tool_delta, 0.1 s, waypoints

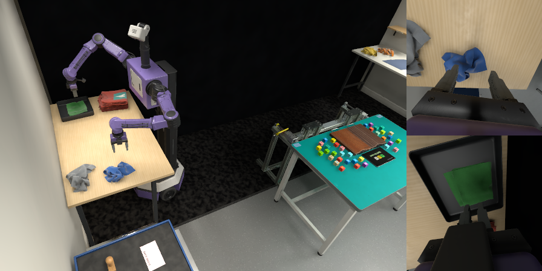R -937 1266 1883, -6 99 11, -45 -13 88, 18. L -435 1254 1273, 0 100 0, 94 0 33, 70. Base. Camera 2219, 5 65 76, 100 -8 0

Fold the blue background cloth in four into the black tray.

R494482492499500500500 L501500501500500499500 B500500500
